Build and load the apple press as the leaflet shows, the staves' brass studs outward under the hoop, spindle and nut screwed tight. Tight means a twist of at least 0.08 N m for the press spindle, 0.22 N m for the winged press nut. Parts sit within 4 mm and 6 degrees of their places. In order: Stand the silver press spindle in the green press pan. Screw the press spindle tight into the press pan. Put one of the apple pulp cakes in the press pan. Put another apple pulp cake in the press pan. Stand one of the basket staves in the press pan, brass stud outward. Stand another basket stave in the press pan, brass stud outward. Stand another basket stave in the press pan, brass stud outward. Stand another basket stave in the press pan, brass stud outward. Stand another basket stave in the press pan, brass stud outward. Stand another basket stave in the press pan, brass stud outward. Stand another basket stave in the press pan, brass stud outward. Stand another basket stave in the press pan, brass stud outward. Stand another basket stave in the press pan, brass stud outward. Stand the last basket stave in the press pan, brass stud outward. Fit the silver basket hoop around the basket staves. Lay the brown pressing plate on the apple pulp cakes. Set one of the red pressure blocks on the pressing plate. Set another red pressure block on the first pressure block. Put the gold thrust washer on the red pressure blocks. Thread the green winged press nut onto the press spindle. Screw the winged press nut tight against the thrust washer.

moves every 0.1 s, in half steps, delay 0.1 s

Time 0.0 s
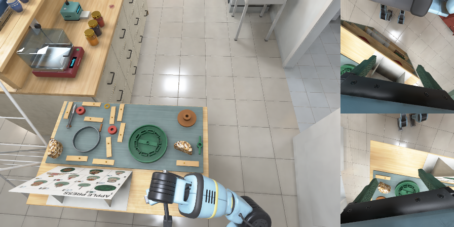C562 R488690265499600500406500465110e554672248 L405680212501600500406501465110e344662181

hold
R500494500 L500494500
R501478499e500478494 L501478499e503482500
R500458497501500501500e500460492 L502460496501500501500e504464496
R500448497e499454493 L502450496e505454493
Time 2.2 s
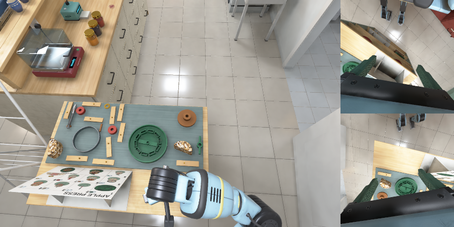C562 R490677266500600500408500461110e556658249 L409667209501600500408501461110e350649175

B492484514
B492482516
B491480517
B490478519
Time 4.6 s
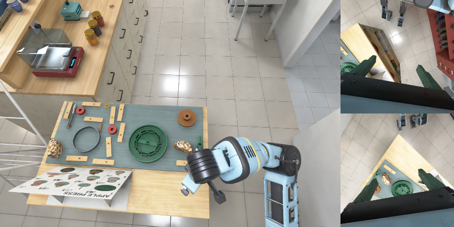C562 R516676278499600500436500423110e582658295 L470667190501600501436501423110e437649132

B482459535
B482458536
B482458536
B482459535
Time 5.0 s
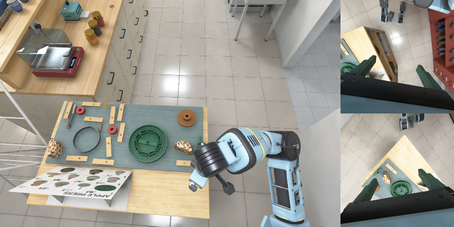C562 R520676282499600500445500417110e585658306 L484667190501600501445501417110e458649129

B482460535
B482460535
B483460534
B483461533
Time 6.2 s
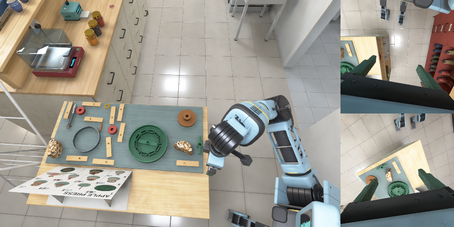C562 R531676297499600500472500404110e586658338 L524667198500600501472501404110e516649131

B486470526
B487471525
B488473524
B489474522
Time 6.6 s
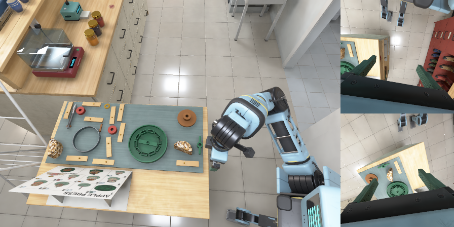C562 R533676301499600500479500402110e584658346 L533667202500600501480501402110e530649135

B489476521
B490477520
B490479518
B491481516
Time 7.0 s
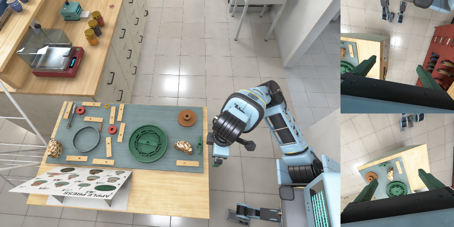C562 R534677305499600500486500401110e583658353 L542667207500600501486501401110e542649138

B492483515
B493484514
B494486512
B494488510
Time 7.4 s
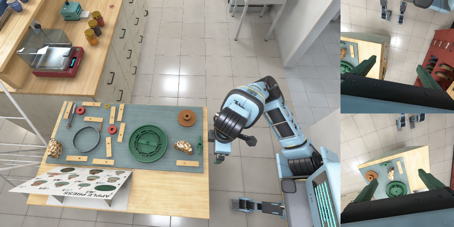C562 R535677307499600500490500400110e581658357 L546667209500600501490501400110e549649141

B495490509
B496492507
B497494505
B498496504
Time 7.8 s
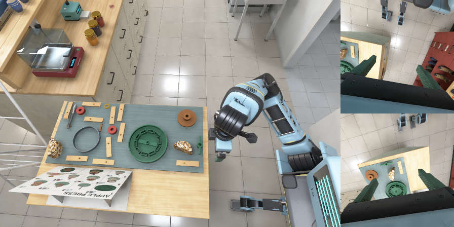C562 R536677308499600500493500400110e581658360 L549667211500600501493501400110e554649143

hold
B500499501
B500499501
B499498502
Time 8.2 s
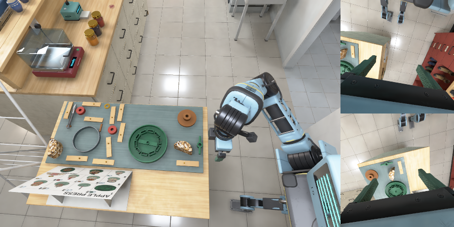C562 R535677308499600500493500400110e580658360 L549667211500600501493501400110e554649143

B498496503
B497494504
B497493505
B497492506
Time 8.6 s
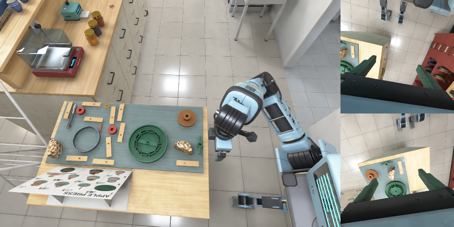C562 R536677309499600500494500400110e580658361 L551667212500600501494501400110e557649144

B496491507
B496490508
B495489509
B494487510
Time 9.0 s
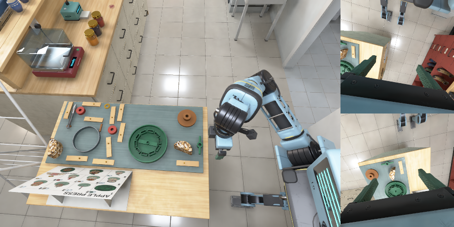C562 R536677311499600500496500400110e579658364 L553667214500600501497501400110e561649147

B494486511
B494485512
B493483513
B492482515
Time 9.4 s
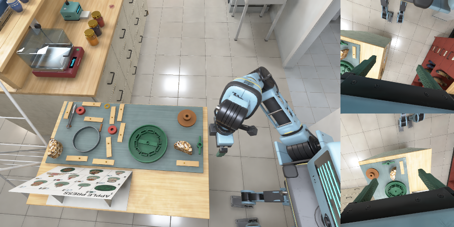C562 R536677314499600500500500400110e578658369 L557667217500600501500501400110e567649150

B492481516
B492480516
B491479516
B490477518
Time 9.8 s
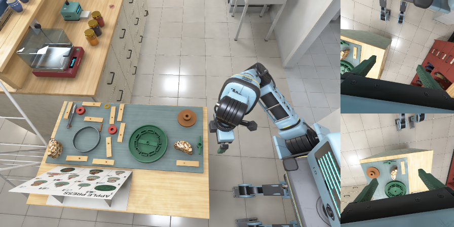C562 R537677317499600500505500400110e575658374 L563667222500600501505501400110e576649156

B490476519
B490475520
B489474520
B489473521
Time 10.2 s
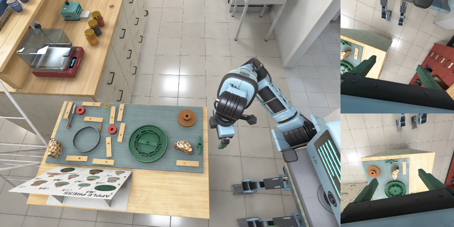C562 R537677322500600500511500401110e572658381 L569667229500600501511501401110e586649163

B489472522
B488472523
B488471523
B487469524
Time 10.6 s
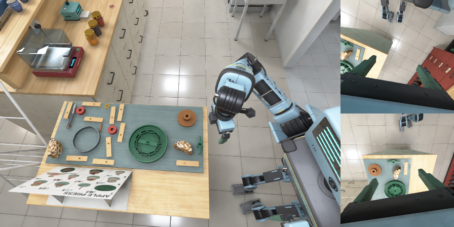C562 R537677327500600500517500402110e568658388 L574667235500600501517501402110e597649172

B487468525
B487467526
B486467526
B486466527
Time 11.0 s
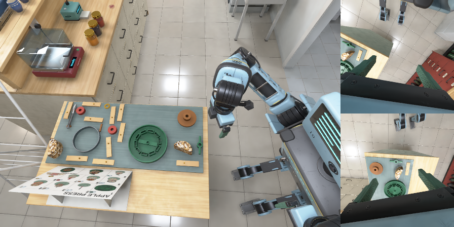C562 R537677332500600500525500403110e563658396 L581667244500600501525501403110e608649183

B486465527
B486464528
B485464529
B485463529
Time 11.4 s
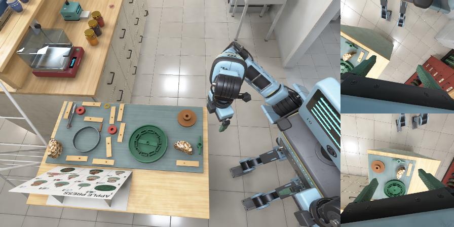C562 R536677339500600500533500406110e556658405 L587667255500600501533501406110e620649196

B485462529
B484462530
B484462531
B484461531
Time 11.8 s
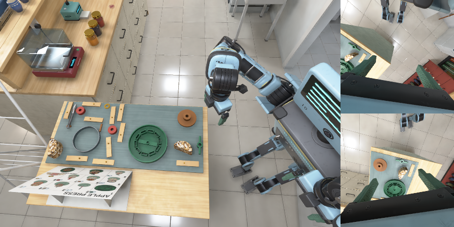C562 R535677346500600499541500409110e549658413 L593667266500600501541501409110e631649211

B484460531
B484460531
B484460532
B484459532
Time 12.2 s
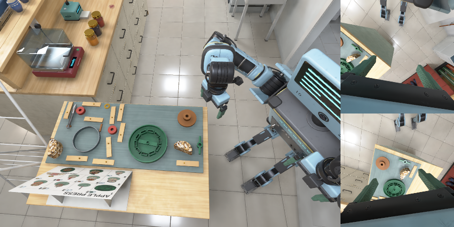C562 R532677353500600499551500414110e540658421 L599667281500600501551501414110e641649227

B484459532
B483459533
B483458533
B483458533
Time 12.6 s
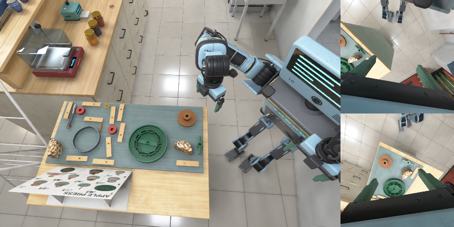C562 R530677359500600499558500419110e530658428 L602667293499600501558501419110e650649246

B483458533
B483458533
B483458533
B484459533
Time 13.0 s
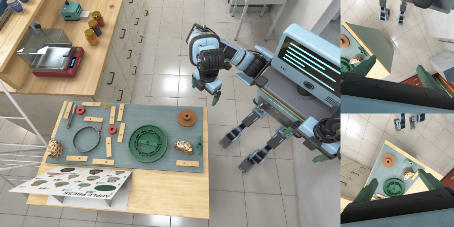C562 R525677367500600499567500426110e519658434 L605667309499600501567501426110e657649265

B484459532
B483458532
B483458533
B483459533
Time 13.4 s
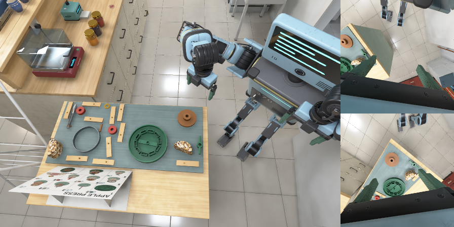C562 R521677373500600499574500433110e508658440 L606667323499600501574501433110e662649285

B483459532
B484459532
B484460532
B484460532
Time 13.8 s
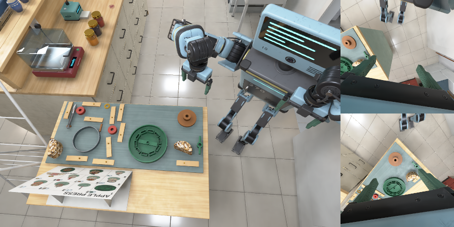C562 R516677378500600499580500440110e497658444 L606667337499600501580501441110e665649305

B484460531
B484461531
B484461530
B484462530
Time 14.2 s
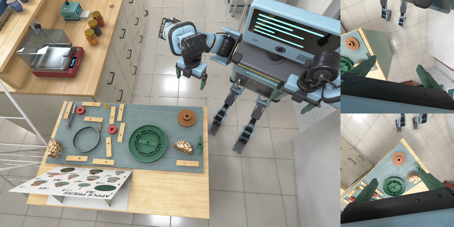C562 R511677383500600499585500447110e485658446 L604667349499600501585501447110e666649324

B485462530
B485463529
B485464529
B485464528
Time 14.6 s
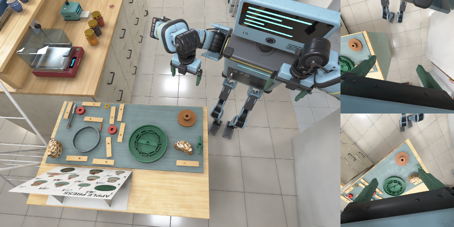C562 R505677387500600499590500456110e475658448 L601667364499600501590501456110e666649342

B486465528
B486466527
B486466526
B487467525
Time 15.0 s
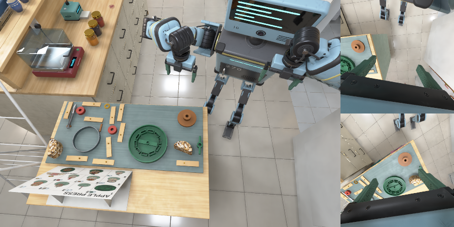C562 R500677391500600499593500464110e464658449 L597667375499600501593501464110e664649359

B487468525
B487469525
B488470524
B488471523
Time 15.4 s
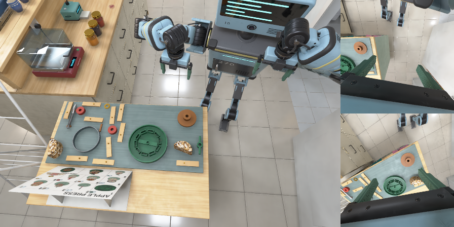C562 R496677393500600499595500470110e455658448 L594667384499600500595501470110e661649374

B488472522
B489473521
B490474520
B490475520
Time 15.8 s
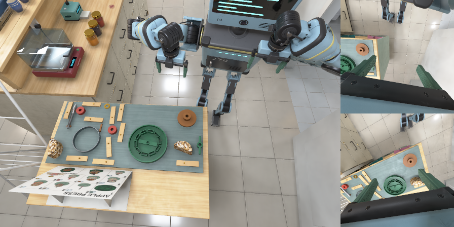C562 R490676395500600499597500477110e447658448 L589667394499600500597501477110e657649387

B490476519
B490478518
B491479517
B491479516
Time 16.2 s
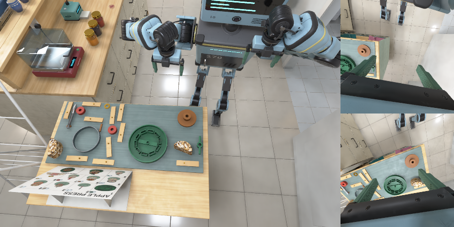C562 R487677397500600499598500482110e440658447 L585667400499600500598501482110e653649398

B492480515
B493482515
B493484514
B493485512
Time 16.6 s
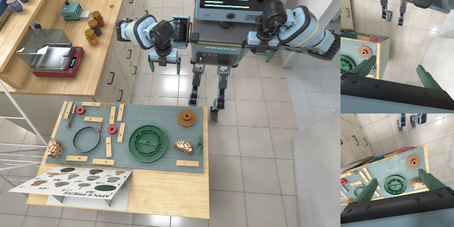C562 R484677398500600499599500487110e435658445 L582667405499600500599501487110e650649406

B494486511
B494487510
B495488510
B496489509
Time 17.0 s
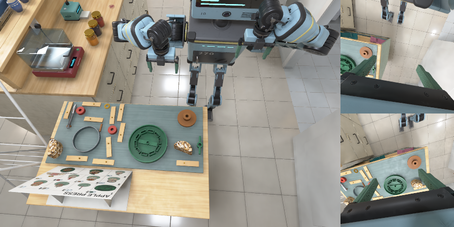C562 R481677398500600499599500490110e431658445 L579667409499600500599501490110e647649412

B496490507
B496492506
B497494505
B498495504
